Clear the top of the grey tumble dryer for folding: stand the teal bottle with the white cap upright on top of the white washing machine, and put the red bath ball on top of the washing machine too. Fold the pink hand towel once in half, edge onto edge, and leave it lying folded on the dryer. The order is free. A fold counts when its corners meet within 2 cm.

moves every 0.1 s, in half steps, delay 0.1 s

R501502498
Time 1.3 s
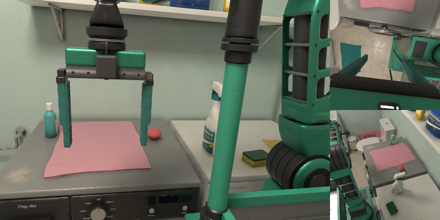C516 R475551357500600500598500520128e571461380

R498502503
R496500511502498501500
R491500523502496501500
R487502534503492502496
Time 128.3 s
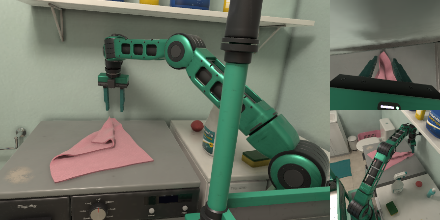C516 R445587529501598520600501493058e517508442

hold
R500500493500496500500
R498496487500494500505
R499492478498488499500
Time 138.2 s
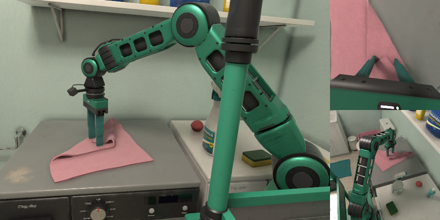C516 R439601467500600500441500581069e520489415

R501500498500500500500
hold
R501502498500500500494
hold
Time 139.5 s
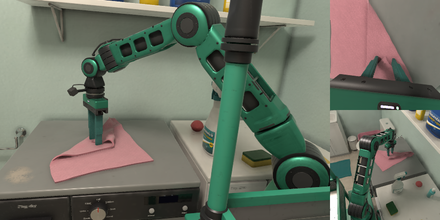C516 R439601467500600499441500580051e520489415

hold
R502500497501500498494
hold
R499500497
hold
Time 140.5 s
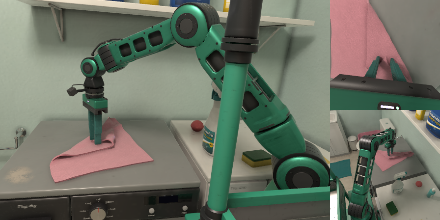C516 R439600467501600500441501580039e519490415

hold
R502500497500500500500
hold
hold
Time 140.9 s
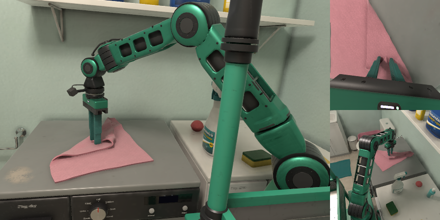C516 R439601467500600500440500580033e520489415

R499500497
R499500497500500500504
hold
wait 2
R501502498500500500504
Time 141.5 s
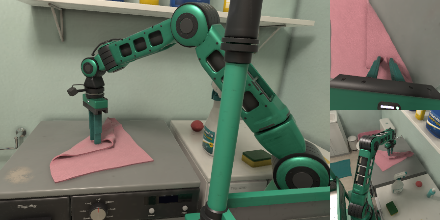C516 R439600467501600500441501580033e519489415

R501502498500500500496
hold
hold
hold
R500500496500500500490
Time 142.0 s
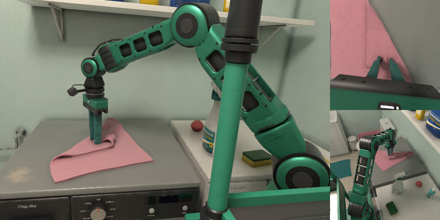C516 R439601467501600500441501580033e519490415

R500500496500500500490
R501500498502500501503
hold
R501500498500500500500
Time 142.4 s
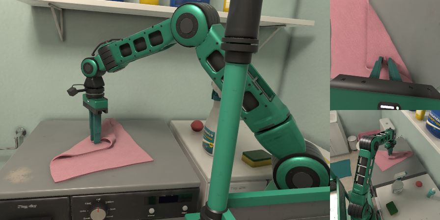C516 R439600467500600500441500580023e520489415

R501502498500500500490
R501502498500500500490
R500500496500500500490
hold
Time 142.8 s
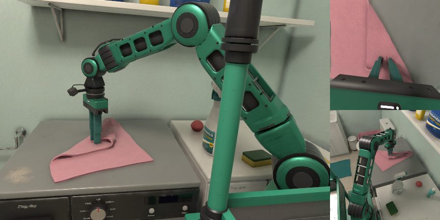C516 R439600467500600500440500580026e520489415

R499500497500500500503
R501502498500500500495
hold
hold
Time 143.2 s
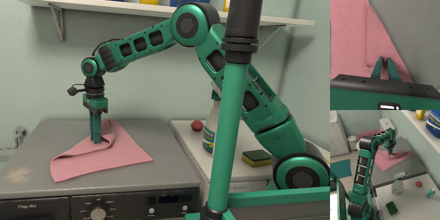C516 R439600467500600500441501580019e520489415

hold
R499500497500500500496
hold
hold
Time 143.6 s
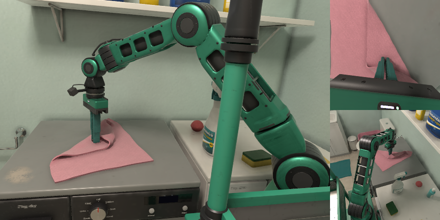C516 R439600467500600499441501580006e520489415

hold
hold
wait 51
R501496498
R500490500499502502500
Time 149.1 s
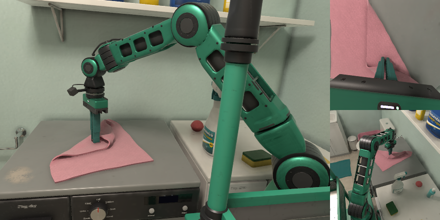C516 R439600467500600499441501580006e520489415

R497480501498504503500
R493474503498506503500
R490468506497506505500
R488464509496508507500
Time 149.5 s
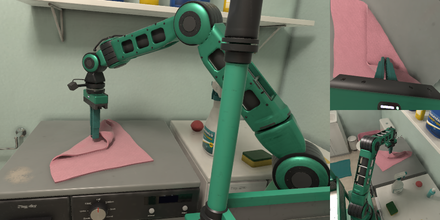C516 R438596468498600498443500582006e521488417

R480456509496514507500
R469450512498518508500
R461450514497518510500
R459450515495518509500
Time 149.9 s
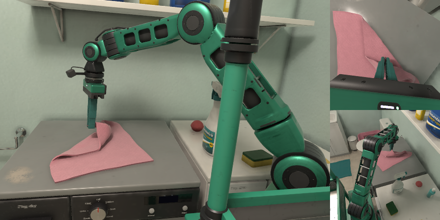C516 R432586470492600496452500588006e524488421

R456456516495518509500
R451460515497518510500
R452462518497520510500
R452462518497524510500
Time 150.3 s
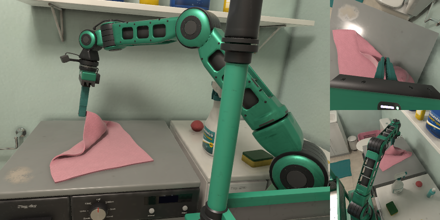C516 R423576474485599494464500593006e523492427

R453462521498528511500
R454466522498528511500
R452472525498530511500
R453478528499530509500
